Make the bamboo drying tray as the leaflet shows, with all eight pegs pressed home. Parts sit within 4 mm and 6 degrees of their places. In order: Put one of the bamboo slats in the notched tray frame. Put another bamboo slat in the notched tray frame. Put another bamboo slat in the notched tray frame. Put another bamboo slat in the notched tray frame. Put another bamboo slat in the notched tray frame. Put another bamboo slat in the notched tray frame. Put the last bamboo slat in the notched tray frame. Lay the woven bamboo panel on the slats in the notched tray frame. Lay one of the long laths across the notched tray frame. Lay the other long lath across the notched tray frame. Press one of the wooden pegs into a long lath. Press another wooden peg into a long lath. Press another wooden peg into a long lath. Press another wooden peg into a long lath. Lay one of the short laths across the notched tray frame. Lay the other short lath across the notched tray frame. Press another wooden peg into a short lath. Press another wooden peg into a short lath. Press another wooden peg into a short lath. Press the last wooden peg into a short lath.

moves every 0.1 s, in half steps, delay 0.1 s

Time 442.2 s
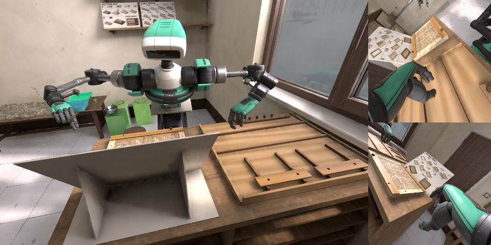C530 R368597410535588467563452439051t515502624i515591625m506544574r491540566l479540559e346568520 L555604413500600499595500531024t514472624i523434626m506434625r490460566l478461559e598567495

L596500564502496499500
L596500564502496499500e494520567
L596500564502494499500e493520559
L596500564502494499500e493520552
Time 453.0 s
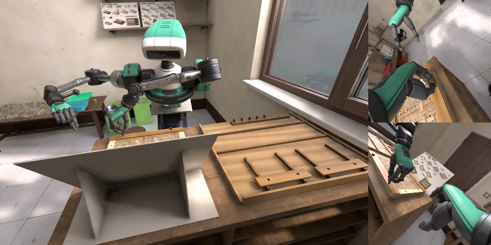C530 R367597410535588467563452439051t515502624i515591625m506544574r491540566l479540559e346568520 L415610420503600496598498519006t515464624i523444625m506443625r490457556l478458551e521547432

L500504500
L500508500
L500510500
L501510502
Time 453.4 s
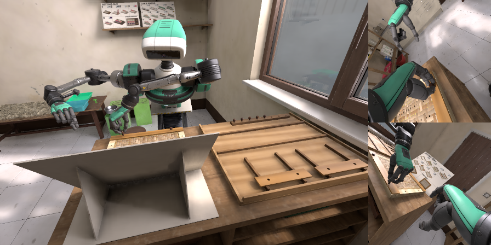C530 R367597410535588466563452439051t515502624i515591625m506544574r491540566l479540559e346568520 L415611419503600496598498519005t515464624i523444625m506443625r490457556l478458551e521547432

hold
L500506500
hold
hold
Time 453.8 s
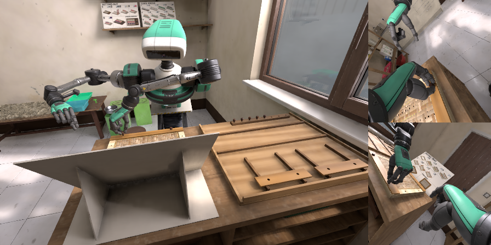C530 R367597410535588467563452439051t515502624i515591625m506544574r491540566l479540559e346568520 L415612420503600496598498519005t515464624i523444625m506443625r490457556l478458551e520548432

Lt499492497i500503499m500505498
Lt500497500i500501500m500502500
Lt500501500i500499500m500499500
Lt500501500i500498500m500499500
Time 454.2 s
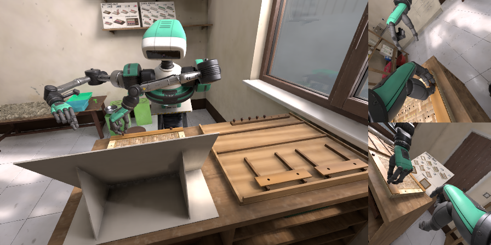C530 R367597410535588467563452439051t515502624i515591625m506544574r491540566l479540559e346568520 L415612420503600496598498519007t515465624i524444625m506443625r490457556l478458551e520548432

Lt500502500i500498500m500498500
Lt500502500i500497500m500497500
Lt500505500i500494500m500493500r500501501l500501501
Lt500506500i500493500m500493500r500501502l500500503
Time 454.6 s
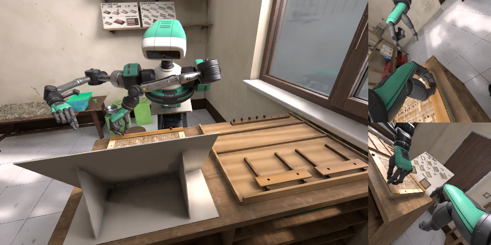C530 R367597410535588467563452439051t515502624i515591625m506544574r491540566l479540559e346568520 L415612420503600496598498519012t515467624i524441625m506440625r490457556l478458551e520548432

Lr500502506l500501503
Lm501498500r500501504l501502506
L500498500i500499501
L500494500r500500502l500500503
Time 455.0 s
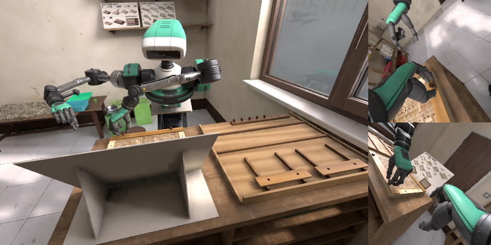C530 R367597410535588467563452439051t515502624i515591625m506544574r491540566l479540559e346568520 L415612420503600496598498519023t515472624i524435625m506434625r490459561l478461556e520548432

L500486500i500499500l500500502
L504476499503500503500r500500502
L511472496509500505500r500500502
L523480493r500500502l501500501
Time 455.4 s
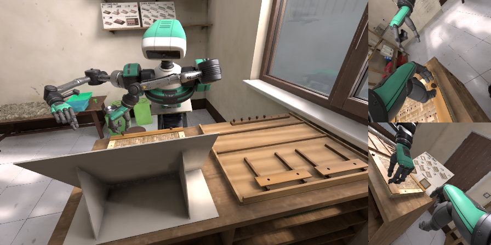C530 R367597410535588466563452439051t515502624i515591625m506544574r491540566l479540559e346568520 L415609419501600497598499519024t515473624i524434625m507434625r490459563l478461559e521548432

L529494491r500500502
L521512494r500500502
L507524497
L502524499
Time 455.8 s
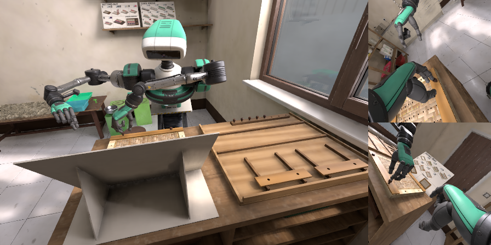C530 R368597410535588466563452439051t515502624i515591625m506544574r491540566l479540559e346568520 L420609418500600499598500518024t515473624i524434625m507434625r490459566l479461560e527549431

L500522500
L502522499i500499501
L502524499
L502520499501500497500i500498502
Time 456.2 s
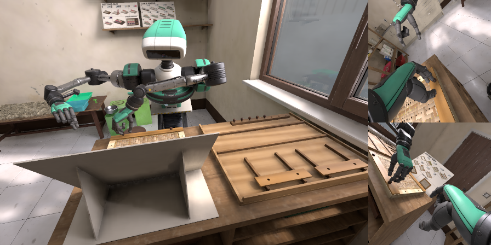C530 R368597410535588466563452439051t515502624i515591625m506544574r491540566l479540559e346568520 L419611418499600499598501519023t515473624i523435625m507434625r490459566l479461560e527551431

Li500497501
hold
Li501496501
L503512501
L503502501i501496502
L503490501
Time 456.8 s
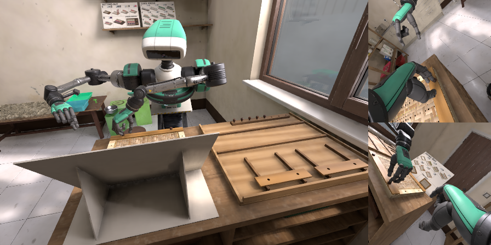C530 R368597410535588466563452439051t515502624i515591625m506544574r491540566l479540559e346568520 L419611418499600500598501519023t515473624i524435625m507434625r490459566l479461560e527551431

L506476500i501496501
L517464500i500499500
L550468496i499502499e550486508
L583480491e578490513
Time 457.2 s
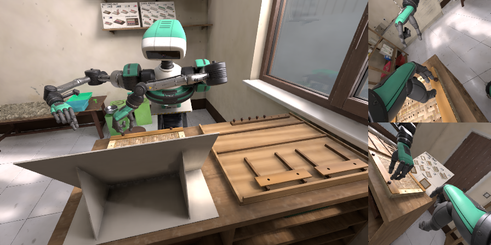C530 R367597410535588467563452439051t515502624i515591625m506544574r491540566l479540559e346568520 L421607418500600500598500519025t515473624i524431626m507434625r490459566l479461560e529550431

L603490488e597502518
L610498489e602510525
L612500489e600512532
L612502490e596518538
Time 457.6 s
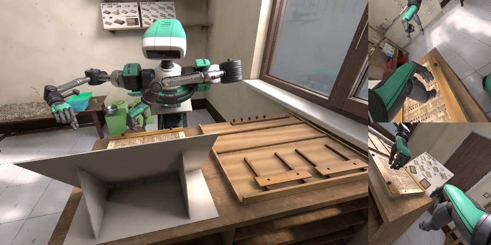C530 R368597410535588466563452439051t515502624i515591625m506544574r491540566l479540559e346568520 L441604416500600499598501519024t515473624i523433626m507434625r490459566l479461560e547549435

L612502490e592524543
L612500489e589522551
L610500491e583518558
L611502493e575524561
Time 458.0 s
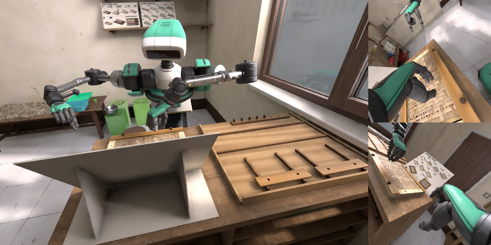C530 R367597410535588466563452439051t515502624i515591625m506544574r491540566l479540559e346568520 L464605413499600499598501519024t515473624i523433626m507434625r490459566l479461560e567553444

L610500491e568524564
L612500490502502499500e563524568
L613498488e555520569
L612500489e544520564
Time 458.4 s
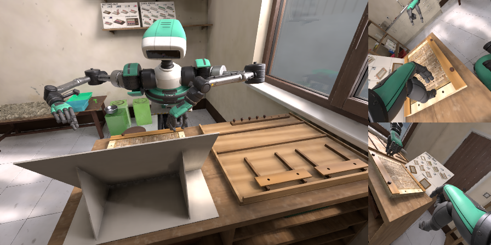C530 R367597410535588467563452439051t515502624i515591625m506544574r491540566l479540559e346568520 L487605412499600499598501518024t515473624i523433626m507434625r490459566l479461560e583558458

L610500491e541516568
L611500498
L609498511501498497500
L606500525
